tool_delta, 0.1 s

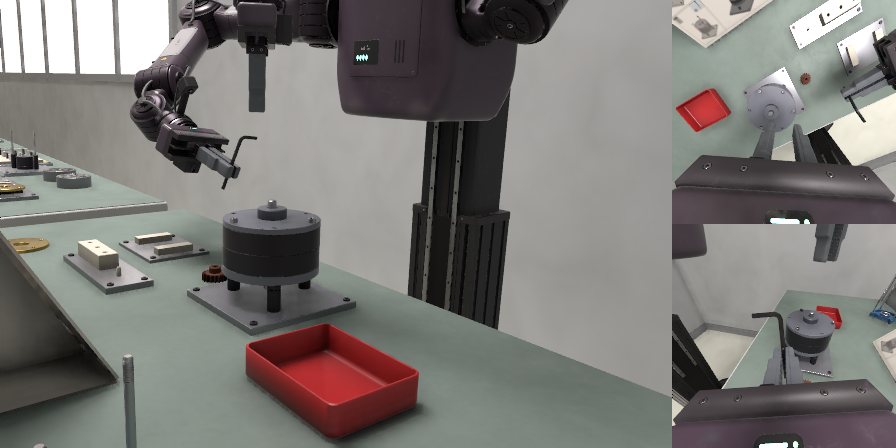R -166 131 945, 73 34 -59, -59 -12 -80, 5. L -105 21 815, 0 100 0, -11 0 99, 25. Base. Camera 293, 1 22 98, 100 -4 0

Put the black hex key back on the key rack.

R494499493508486494495 L500500500 B500500500
